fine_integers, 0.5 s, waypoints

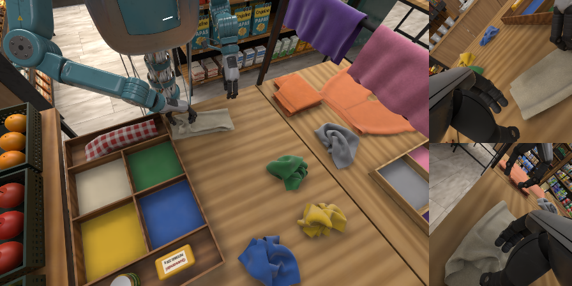R 417 -19 784, 2 9 -100, 17 98 9, 46, tips 15 16 124, 21 77 125, 4 77 125. L 393 189 840, 5 0 -100, -99 16 -5, 34, tips 15 -21 124, 21 -70 126, 4 -69 126. Base. Camera 891 -125 1379, -47 25 -85, 42 91 4
41701,-1939,78443,2710,31173,1373,4629,1516,1590,12444,2090,7713,12514,405,7726,12518,39331,18865,83953,-20165,23659,-507,3419,1548,-2054,12428,2125,-7011,12571,449,-6935,12561,0,0,0

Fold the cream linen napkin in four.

41693,-1935,78444,2710,31174,1379,4662,1510,1571,12445,2088,7733,12490,401,7734,12514,40803,16896,79318,-21076,23253,-127,1596,1509,-2798,12432,2125,-5792,12578,451,-5770,12568,-6,0,-2
